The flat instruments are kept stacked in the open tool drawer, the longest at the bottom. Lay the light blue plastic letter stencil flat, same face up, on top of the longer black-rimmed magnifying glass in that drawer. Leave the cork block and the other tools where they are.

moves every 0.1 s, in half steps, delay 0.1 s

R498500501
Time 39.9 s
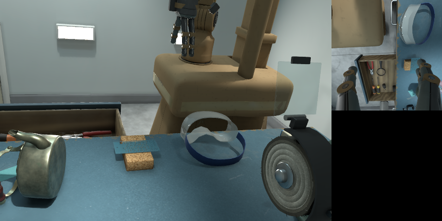C526 R517545442500600500528500404106t500437622i510562623m490562623e534476492

Rt500497499i500503499m500503499
Rt500489494i500512494m500512494
R497500503t500479486i500522486m500522486
Rt500475480i500526480m500526480
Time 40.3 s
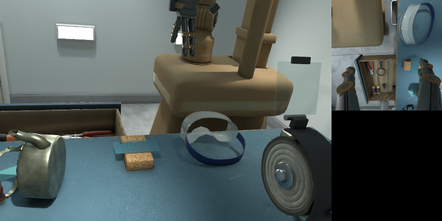C526 R517545442500600500528500404106t500431620i510568621m490568621e534476491

Rt500479482i500522482m500522482
hold
hold
hold
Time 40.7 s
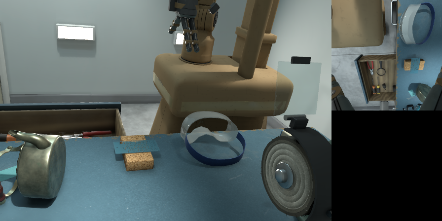C526 R517545442500600500528500404106t500407600i510592602m490592602e534476492

R496502499500502500500i500500501m500500501
R490510488498514499500t500507506i500494506m500494506
R481520476493530498500t500512511i500488510m500488510
R470536459490550494500i500487510m500487510
